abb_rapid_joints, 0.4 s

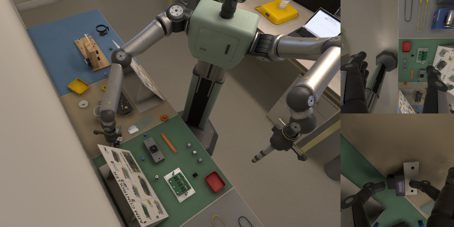R joints 74 33 -108 50 -61 6 -90, 617 -360 876, 0 0 -100, -93 -37 0, 47, tips 0 -33 129, 23 103 129, 0 31 131, -23 103 129. L joints 144 36 -144 86 -79 42 -96, 559 364 1327, 0 0 -100, 77 -63 0, 126, tips 0 76 145, 23 -74 147, 0 -74 147, -23 -74 147. Torso joints 899. Base. Camera 1077 73 2160, -52 -14 -84, -38 92 8
T_ROB_R: MoveAbsJ [74.3,32.7,-108.2,50.1,-60.7,5.9,-90.2], vmax, fine, tool0;
T_ROB_R: g_MoveTo 47.0;
T_ROB_R: Set_thumb [0.0,-33.3,128.8];
T_ROB_R: Set_index [23.0,102.7,128.9];
T_ROB_R: Set_middle [0.0,31.4,130.6];
T_ROB_R: Set_ring [-23.0,102.6,128.9];
T_ROB_L: MoveAbsJ [144.5,35.5,-144.1,85.6,-78.6,42.5,-95.6], vmax, fine, tool0;
T_ROB_L: g_MoveTo 126.1;
T_ROB_L: Set_thumb [0.0,75.7,144.9];
T_ROB_L: Set_index [23.0,-74.1,146.5];
T_ROB_L: Set_middle [0.0,-74.1,146.5];
T_ROB_L: Set_ring [-23.0,-74.1,146.5];
Set_torso [898.9];
Set_base [0.0,0.0,0.0];

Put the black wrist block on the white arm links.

T_ROB_R: MoveAbsJ [73.8,32.2,-108.3,49.2,-60.2,6.1,-90.5], vmax, fine, tool0;
T_ROB_R: g_MoveTo 47.8;
T_ROB_R: Set_thumb [0.0,-33.3,128.5];
T_ROB_R: Set_index [23.0,102.7,129.0];
T_ROB_R: Set_middle [0.0,32.2,130.9];
T_ROB_R: Set_ring [-23.0,103.1,129.5];
